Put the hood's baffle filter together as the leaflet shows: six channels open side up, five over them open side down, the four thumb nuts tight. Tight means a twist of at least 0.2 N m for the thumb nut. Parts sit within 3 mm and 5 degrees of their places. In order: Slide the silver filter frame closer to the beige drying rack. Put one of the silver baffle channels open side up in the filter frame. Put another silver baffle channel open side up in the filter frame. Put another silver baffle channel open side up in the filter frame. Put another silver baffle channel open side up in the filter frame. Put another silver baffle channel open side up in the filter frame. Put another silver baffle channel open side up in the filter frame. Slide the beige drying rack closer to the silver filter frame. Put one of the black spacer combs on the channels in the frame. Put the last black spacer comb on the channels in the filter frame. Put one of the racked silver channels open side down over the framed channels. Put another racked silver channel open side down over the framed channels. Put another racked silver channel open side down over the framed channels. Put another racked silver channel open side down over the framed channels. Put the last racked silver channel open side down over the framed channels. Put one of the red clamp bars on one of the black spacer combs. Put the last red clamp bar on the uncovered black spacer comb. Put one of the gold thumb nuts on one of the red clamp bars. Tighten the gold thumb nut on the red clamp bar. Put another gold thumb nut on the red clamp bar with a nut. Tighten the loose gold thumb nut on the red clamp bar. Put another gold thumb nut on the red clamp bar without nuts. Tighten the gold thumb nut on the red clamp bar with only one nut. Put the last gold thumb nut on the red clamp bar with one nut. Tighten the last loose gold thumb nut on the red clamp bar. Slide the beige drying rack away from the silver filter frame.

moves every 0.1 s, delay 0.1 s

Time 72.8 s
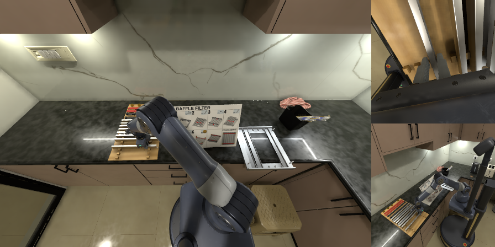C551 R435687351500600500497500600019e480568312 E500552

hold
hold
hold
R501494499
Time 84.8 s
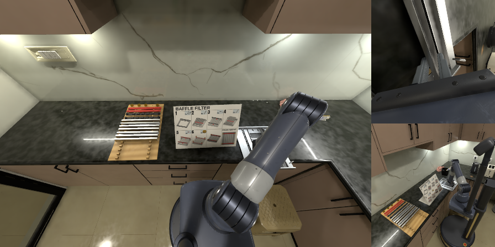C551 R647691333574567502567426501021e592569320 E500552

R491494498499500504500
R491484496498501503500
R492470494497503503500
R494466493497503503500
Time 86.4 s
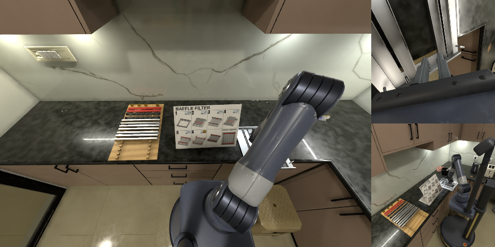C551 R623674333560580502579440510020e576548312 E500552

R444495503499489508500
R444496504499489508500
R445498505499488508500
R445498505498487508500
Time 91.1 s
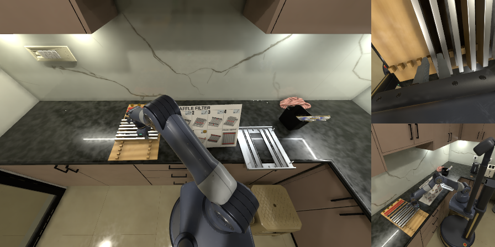C551 R435681365500600500498500600020e483571318 E500552

R502516500
R501510500
R501504499
hold
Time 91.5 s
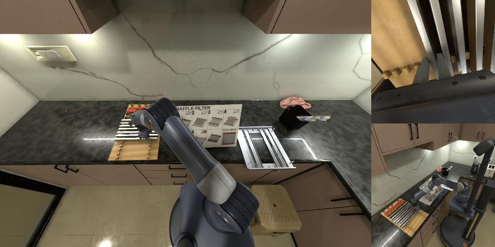C551 R435687365500600500497500600020e482575319 E500552

R501499499
R501499499500500500481
hold
hold
hold
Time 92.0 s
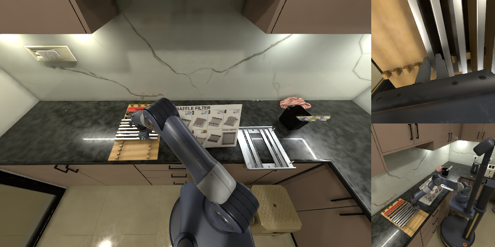C551 R435688365500600500497500600012e482575319 E500552

hold
hold
R501495500
R501489500
R500482500
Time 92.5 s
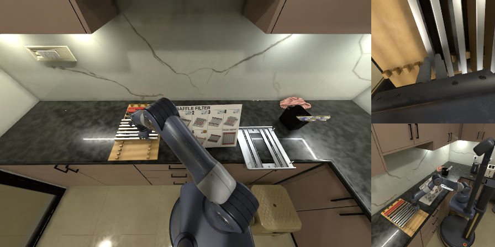C551 R435687365500600500497500600011e482575319 E500552

R500476499
R500476499
R500483499
R501491500
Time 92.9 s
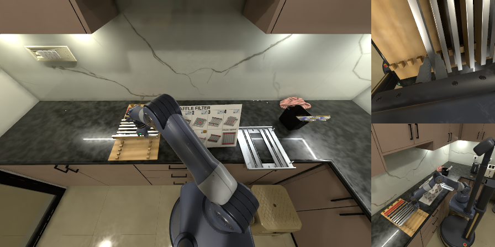C551 R435679365500600500497500600011e484569317 E500552

R501495500
hold
hold
hold
R509492496500502501500
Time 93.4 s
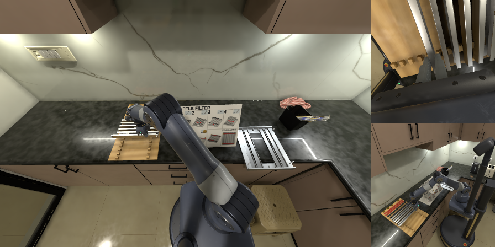C551 R435676365500600500497500600011e484568317 E500552

R519483492500503501500
R528472488501505500500
R534466485501507500500
R538462484502508500500
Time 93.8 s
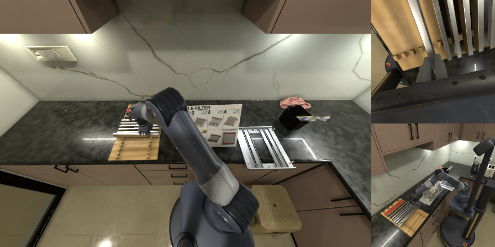C551 R442670363500600501502499600011e489560314 E500552

R539461485502508500500
R538462486502509499500
R539461487502510499500
R539460487503510499500
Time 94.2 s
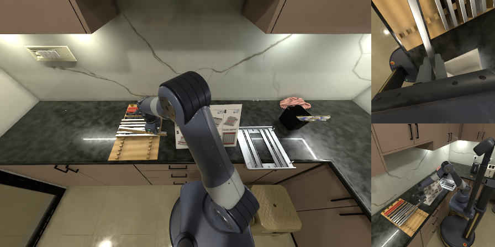C551 R458653356500600504514496599011e503543304 E500552

R540460488504510498500
R540461489504511498500
R542462490505512498500
R544464490506513498500
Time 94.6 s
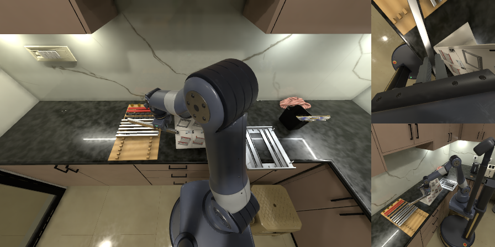C551 R475636351503600510530490595011e517531290 E500552

R546467491506514497500
R549469491507515496500
R550472492507515495500
R551475492507515494500
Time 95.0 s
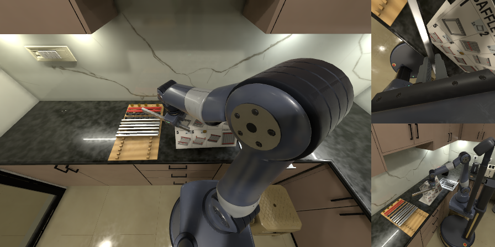C551 R492624348508598517546482587011e531525275 E500552

R554477492507515494500
R556480493508516493500
R557484493508516492500
R556486494508516492500
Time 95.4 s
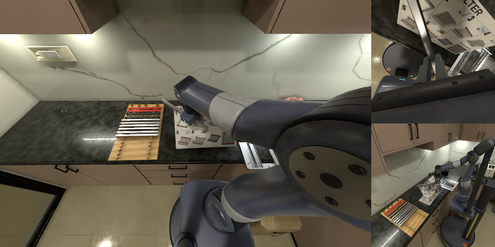C551 R517613344522594525564467570011e540523261 E500552

R556487495507516491500
R559489496506516490500
R559492497506515490500
R560493497506515489500
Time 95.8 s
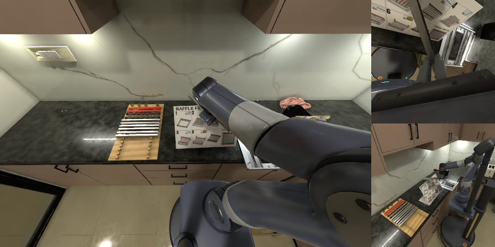C551 R542608341540588527573452549011e543524251 E500552

R559495497505515489500
R559497498505515489500
R558500498504514489500
R558504497503513489500
